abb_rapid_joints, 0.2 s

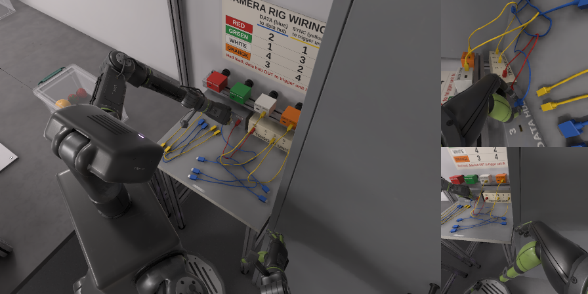R joints 54 82 -90 138 -142 21 -101, 312 -145 135, -14 61 -78, 98 22 0, 96, tips 15 -12 123, 21 106 124, 4 106 125, -13 107 122, -28 104 102. L joints 91 64 -133 87 24 5 12, 543 387 51, 55 26 -79, -39 92 3, 5, tips 16 -29 124, 16 -55 125, 7 -44 63, -10 -43 56, -22 -42 51. Torso joints 469. Base. Camera 61 -356 1085, 30 50 -81, 85 -53 -1
T_ROB_R: MoveAbsJ [54.1,81.6,-90.5,137.8,-142.3,21.0,-101.2], vmax, fine, tool0;
T_ROB_R: g_MoveTo 96.0;
T_ROB_R: Set_thumb [15.0,-12.0,123.1];
T_ROB_R: Set_index [21.1,105.7,124.2];
T_ROB_R: Set_middle [4.0,106.2,125.3];
T_ROB_R: Set_ring [-12.5,106.7,121.6];
T_ROB_R: Set_little [-28.1,104.4,102.2];
T_ROB_L: MoveAbsJ [91.1,63.9,-133.2,86.8,24.1,4.5,12.3], vmax, fine, tool0;
T_ROB_L: g_MoveTo 5.4;
T_ROB_L: Set_thumb [16.1,-29.3,124.1];
T_ROB_L: Set_index [16.3,-55.1,125.0];
T_ROB_L: Set_middle [6.8,-44.4,63.3];
T_ROB_L: Set_ring [-9.9,-42.6,56.1];
T_ROB_L: Set_little [-22.2,-42.2,50.8];
Set_torso [468.7];
Set_base [0.0,0.0,0.0];

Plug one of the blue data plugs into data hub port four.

T_ROB_L: MoveAbsJ [91.5,63.4,-133.8,86.0,24.3,5.1,12.7], vmax, fine, tool0;
T_ROB_L: g_MoveTo 0.0;
T_ROB_L: Set_thumb [18.6,-54.5,114.9];
T_ROB_L: Set_index [20.7,-32.0,114.0];
T_ROB_L: Set_middle [6.7,-44.4,63.2];
T_ROB_L: Set_ring [-10.0,-42.8,56.0];
T_ROB_L: Set_little [-21.6,-41.3,51.4];
